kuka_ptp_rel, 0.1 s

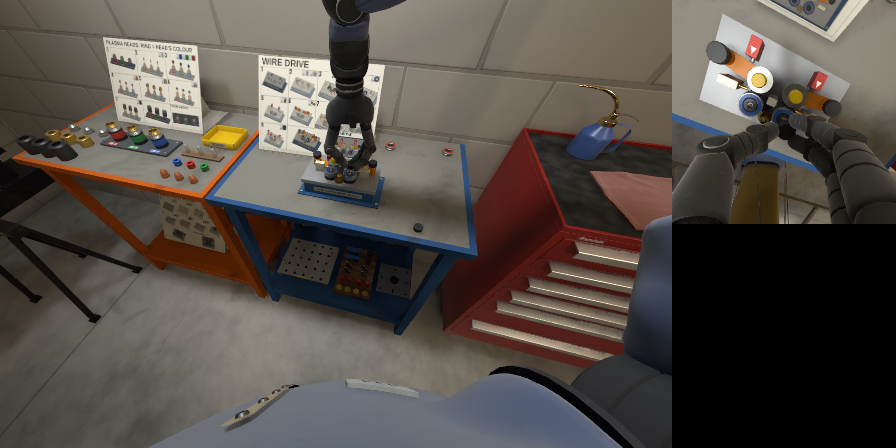R joints 129 23 -124 113 -64 27 -98, 685 -87 129, -1 -5 -100, 5 -100 5, 11, tips 0 -18 176, 15 16 178, -15 16 178. Torso joints 605. Base. Camera 133 -8 536, 63 -4 -77, -7 -100 0

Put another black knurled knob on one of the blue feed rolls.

PTP_REL {A1 -0.31, A2 -0.10, A3 0.00, A4 0.04, A5 0.10, A6 -0.32, A7 0.17}
GRIP(0.0)
